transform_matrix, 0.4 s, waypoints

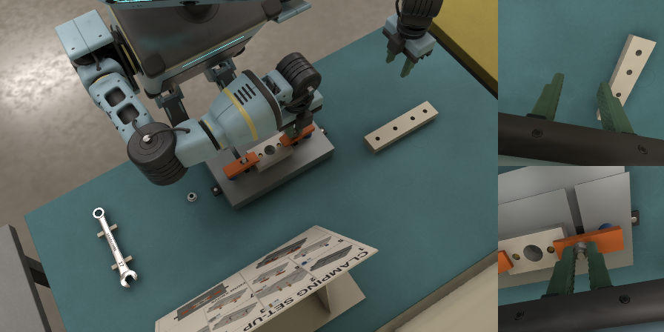R 418 74 92, -1 0 -100, 0 100 0, 16. L 419 371 132, 0 0 -100, 100 2 0, 42. Base. Camera 850 -239 1002, -40 17 -90, 51 86 -6
right matrix: -1.000 -0.003 -0.008 0.418 -0.003 1.000 -0.001 0.074 0.008 -0.001 -1.000 0.092; gripper: 0.016
left matrix: -0.024 1.000 0.005 0.419 1.000 0.024 0.001 0.371 0.001 0.005 -1.000 0.132; gripper: 0.042
base: 0.000 0.000 0.000

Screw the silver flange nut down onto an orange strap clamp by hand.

right matrix: -0.587 0.810 -0.001 0.418 0.810 0.587 0.003 0.074 0.003 0.001 -1.000 0.092; gripper: 0.012
left matrix: -0.024 1.000 0.004 0.420 1.000 0.024 0.001 0.371 0.001 0.004 -1.000 0.132
